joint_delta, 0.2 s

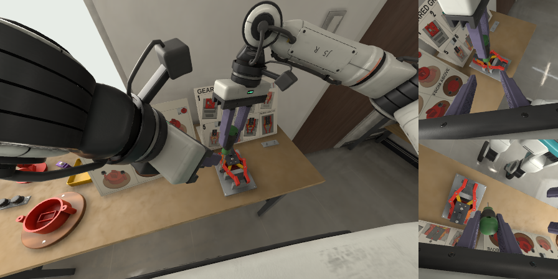R joints 91 38 -75 104 -75 100 50, 404 -118 261, -13 15 -98, -32 93 18, 33. L joints 97 26 -71 136 -102 83 -117, 331 -37 316, 37 -46 -81, -77 -64 0, 52. Torso joints 402. Base. Head -10 49. Camera 147 -14 568, 65 -12 -75, -17 -98 0

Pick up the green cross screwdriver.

R490497510495472519230467 L499500499500499500500500
